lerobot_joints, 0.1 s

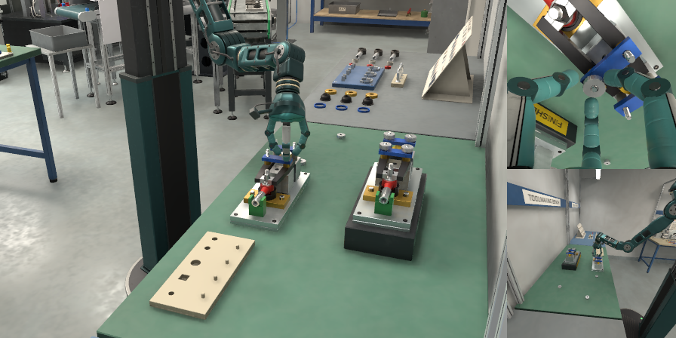R joints 6 29 73 -28 -74 -135, 582 -100 132, 0 0 -100, -64 77 0, 34, tips 0 -26 152, 22 13 153, -22 13 153. Torso joints 837. Base. Camera 1447 -1064 699, -65 63 -43, 70 71 -2
{"j1.pos": 5.7, "j2.pos": 29.1, "j3.pos": 73.4, "j4.pos": -28.0, "j5.pos": -73.7, "j6.pos": -134.7, "grip.pos": 23, "thumb_x.pos": 0.0, "thumb_y.pos": -25.5, "thumb_z.pos": 152.2, "index_x.pos": 21.7, "index_y.pos": 12.5, "index_z.pos": 152.7, "middle_x.pos": -22.2, "middle_y.pos": 12.8, "middle_z.pos": 152.8, "t1.pos": 837.3, "forward.pos": 0.0, "left.pos": 0.0, "turn_left.pos": 0.0}

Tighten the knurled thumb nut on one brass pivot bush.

{"j1.pos": 8.6, "j2.pos": 26.0, "j3.pos": 78.3, "j4.pos": -12.7, "j5.pos": -66.4, "j6.pos": -160.6, "grip.pos": 23, "thumb_x.pos": 0.0, "thumb_y.pos": -25.2, "thumb_z.pos": 152.2, "index_x.pos": 21.5, "index_y.pos": 12.3, "index_z.pos": 152.6, "middle_x.pos": -21.3, "middle_y.pos": 12.1, "middle_z.pos": 152.0, "t1.pos": 837.4, "forward.pos": -0.1, "left.pos": 0.0, "turn_left.pos": 0.0}
